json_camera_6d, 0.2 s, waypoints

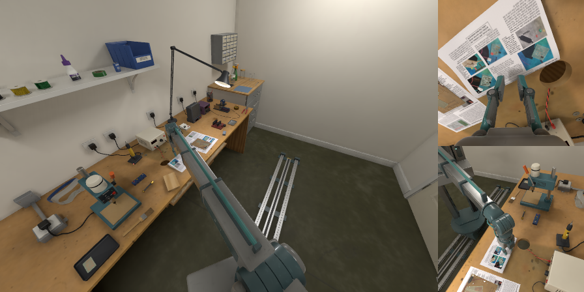R -314 56 1111, 0 75 66, -85 35 -40, 25. Base. Camera 816, 0 -76 -66
{"arm": {"position": [-0.314, 0.056, 1.111], "rotation": [0.528, 0.559, -0.639, -0.849, 0.346, -0.398], "gripper": 0.025}, "base": [0.000, 0.000, 0.000]}

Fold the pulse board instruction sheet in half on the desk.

{"arm": {"position": [-0.321, 0.053, 1.111], "rotation": [0.690, 0.477, -0.545, -0.724, 0.453, -0.521], "gripper": 0.021}, "base": [0.000, 0.000, 0.000]}
